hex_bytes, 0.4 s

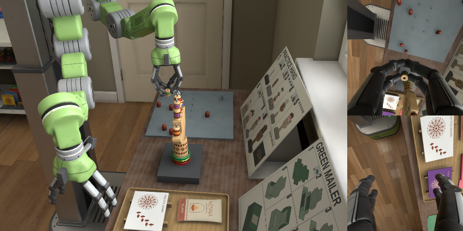R -250 636 639, 0 100 1, 94 1 -33, 126, tips 18 -74 147, 18 74 147, -18 74 147, -18 -74 147. L -47 568 1085, 0 100 1, 100 0 9, 0, tips 19 5 146, 18 -6 145, -18 -15 146, -18 13 146. Base. Camera 771, -2 53 85, 100 5 0

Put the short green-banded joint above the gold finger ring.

8008008008008008000008008008008008008008008008008008008004648C850A8088069A6FFF800800800800800800800800800800800800800800800
